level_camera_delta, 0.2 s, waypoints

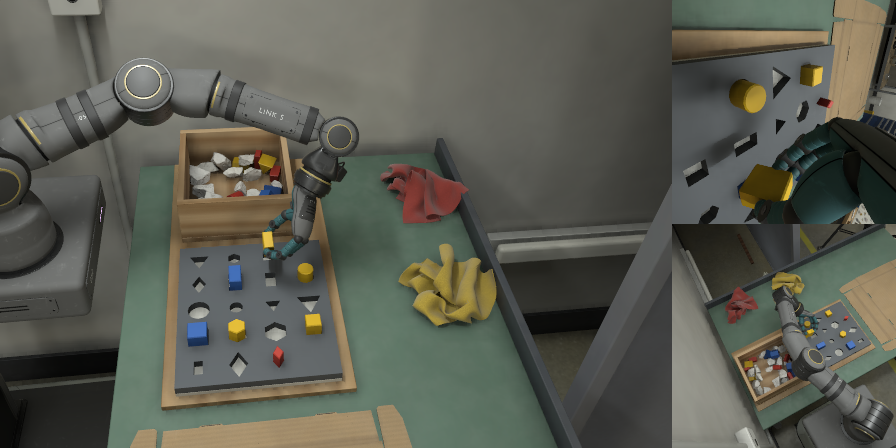R -73 794 820, -73 68 9, 20 33 -92, 26, tips 13 19 104, 17 58 105, 3 59 105. Base. Camera 897, 3 67 74, 100 -5 0

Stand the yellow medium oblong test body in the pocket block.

R504508486477505495485t501510498i500492498m500497499
